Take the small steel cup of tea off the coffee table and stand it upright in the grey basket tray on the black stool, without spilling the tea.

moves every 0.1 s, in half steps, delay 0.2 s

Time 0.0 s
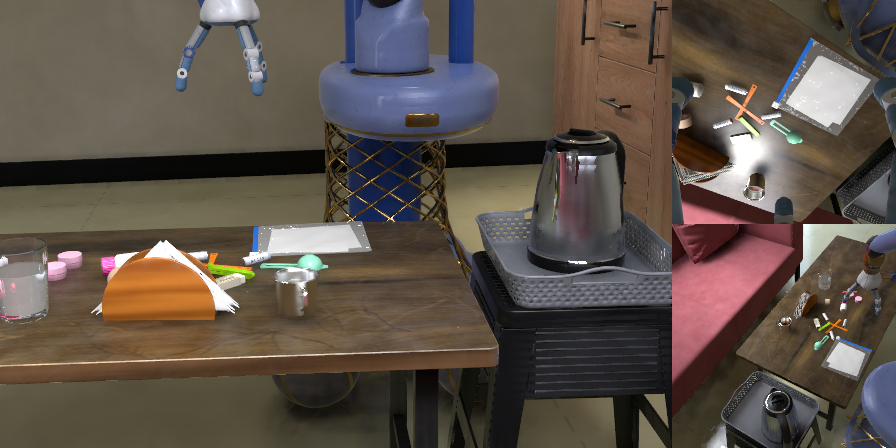C516 R458551624499600501600501502142t500418647i571541647m429541647e500439676

hold
R501500496
R504500490500498500500
R509500480500494500500t500502501i497499501m503499501
R515502469499490501500t500507502i490495503m510495503
R519506459499486501500t500504500i496498500m504498500
R523508449497484503500t500509502i489493503m511493503
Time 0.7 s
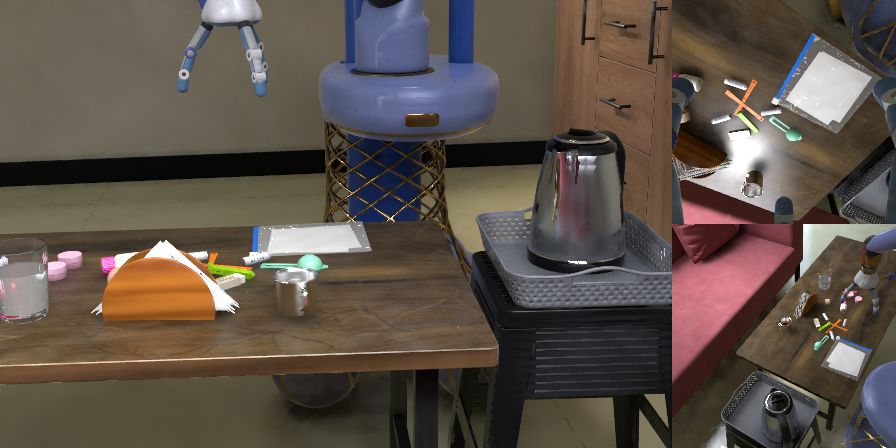C516 R460551620499600501600501507141t500421648i567539648m433539648e500440674

R525510440496482501500t500499499i503501498m497501498
R528510431496480501500t500501499i500500498m500500498
R528514423497478503500t500500498
R529516418497476503500t500504499i498499499m502499499
R529520413496474501500t500505500i497498500m503498500
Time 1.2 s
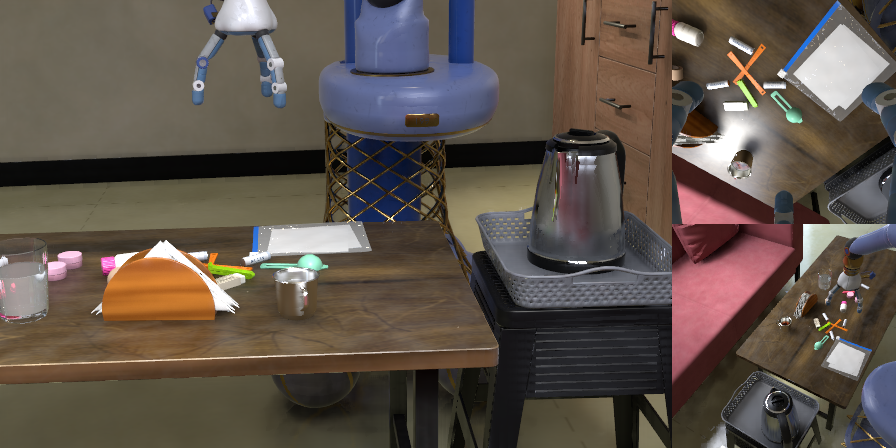C516 R467554603497600498597503524131t500426647i563536647m437536647e499445665

R528524411494474503500t500505500i496498500m504498500
R528530408494474503500t500509500i496498500m504498500
R528534406494474503500t500503500i496498500m504498500
R527540407494476503500t500506500i496498500m504498500
R525544411494476503500t500506500i496497500m504497500
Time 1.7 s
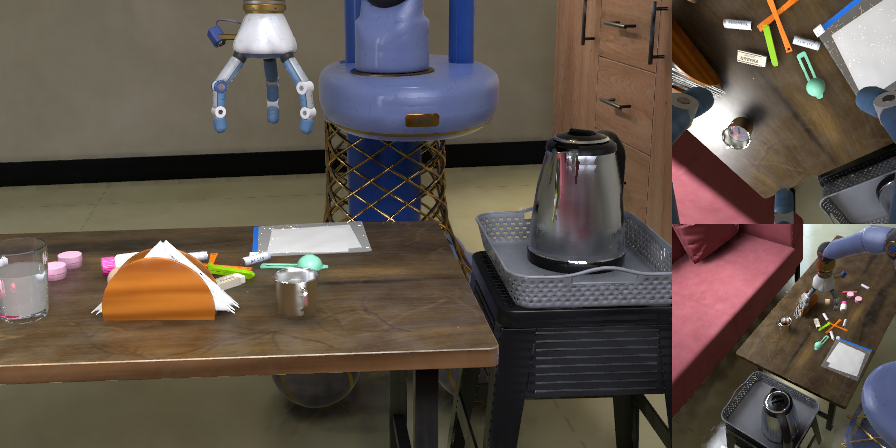C516 R475561578497600495588506547117t500435647i558534647m442534647e497457650

R525546417494476503500t500508500i492495500m508495500
R522548423494478503500t500506500i496497500m504497500
R521552430494480503500t500505500i496498500m504498500
R516556439494482503500t500504500i496498500m504498500
R512556449496486501500t500499500
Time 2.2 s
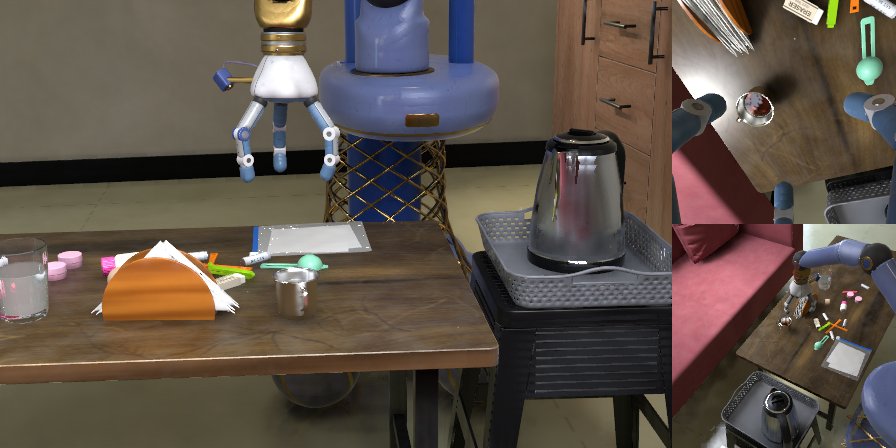C516 R482574556496600491576509565100t500444647i551529647m449529647e497476634

R508554459496488501500t500499500i496498500m504498500
R503548472497492503500t500501500i497498500m503498500
R502542482499496501500t500503500
R500534489t500502500i496497500m504497500
R500522494t500508499i487493499m513493499
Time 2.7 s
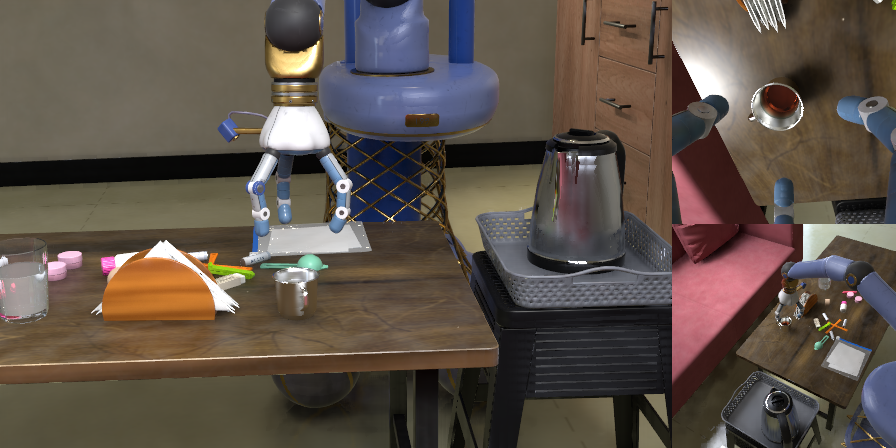C516 R485588546496599489569510572091t500446647i546527647m454527647e499493627

R501512499t500500499i499499500m501499500
Rt500499500i504502500m496502500
hold
hold
Rt500501500i501501500m499501500
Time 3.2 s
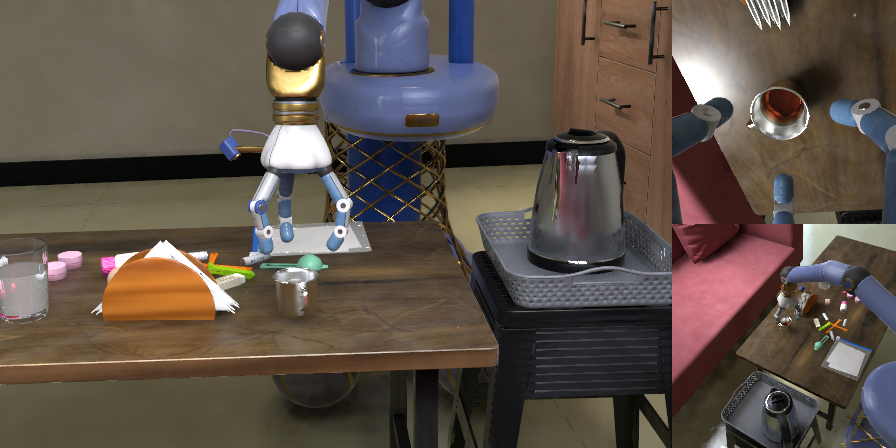C516 R485592545496599489569511572087t500447647i544525647m456525647e499495626

R500502500t500501500
R499508499m501500500
R499518499t500504500i495497500m505497500
R499526499t500502500i498499500m502499500
R499530496t500504500i495497500m505497500
R499532493t500501500i499500500m501499500
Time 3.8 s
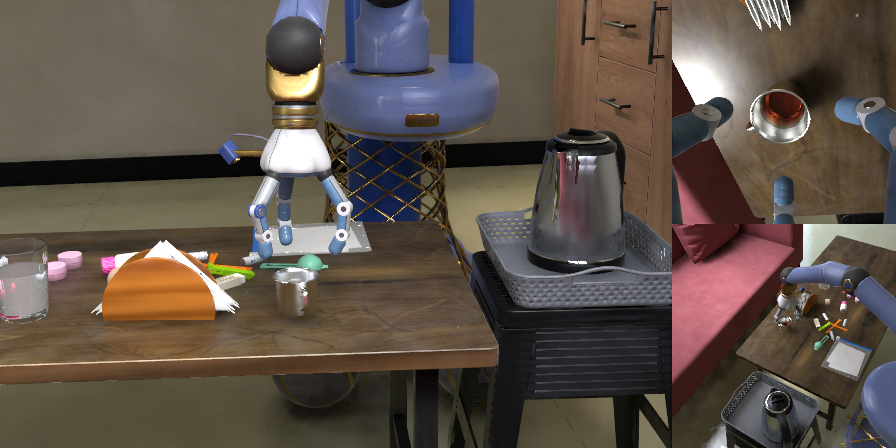C516 R485594545496599489569511572086t500449647i545526647m456525647e499497626

R500534494i500501500m499500500
R500536497i501500500m499500500
R499532496
R499526493
R499520496t500501500
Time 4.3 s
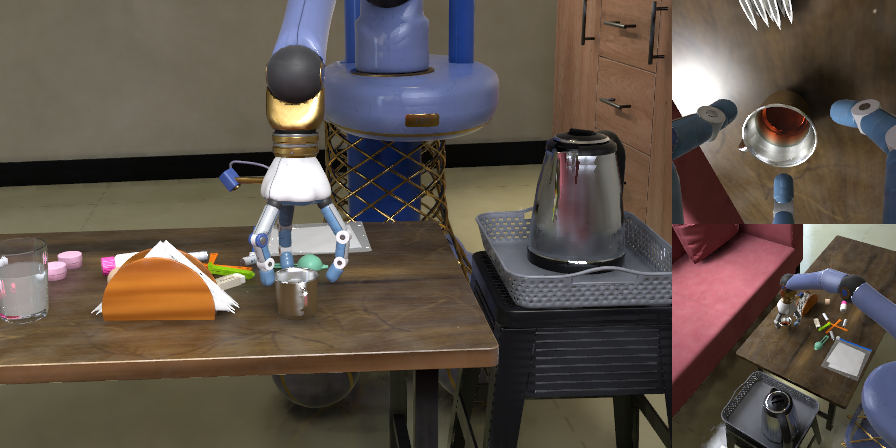C516 R484604544496599489569511572081t500451647i542524647m458524647e499508624

R499514499
hold
hold
Rt500503500i497499500m503499500
Rt500505500i495498500m505498500
